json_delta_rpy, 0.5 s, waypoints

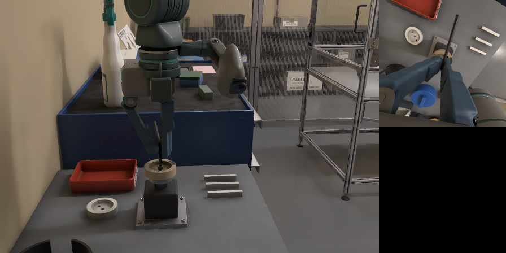R 516 -253 128, 1 -1 -100, -95 -33 -1, 4. Camera 354 342 392, 17 -92 -34, -98 -18 0

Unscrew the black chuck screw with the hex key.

{"arm": {"position": {"x": -2.6, "y": 3.6, "z": 1.7}, "rotation": {"roll": 0.7, "pitch": 0.1, "yaw": -61.0}, "grip": 0.00}}
